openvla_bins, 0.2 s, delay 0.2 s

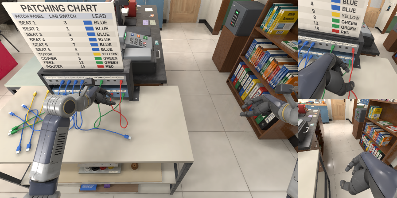R 371 43 554, -45 37 81, 53 -62 58, 15, tips 15 25 124, 15 68 125, 6 43 74, -10 40 66, -22 39 59. L -168 3 647, 64 32 70, 38 66 -65, 15, tips 15 -26 124, 15 -68 126, 7 -44 74, -10 -40 66, -21 -39 59. Base. Head 0 47. Camera 1494, 0 -68 -73

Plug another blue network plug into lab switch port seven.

128 128 128 128 128 128 40 128 128 128 128 128 128 128 128 128 128 128 128 128 128 128 127 137 124 129 148 147 40 128 128 128 128 128 128 128 128 128 128 128 128 128 128 128 128 128 128 128 128
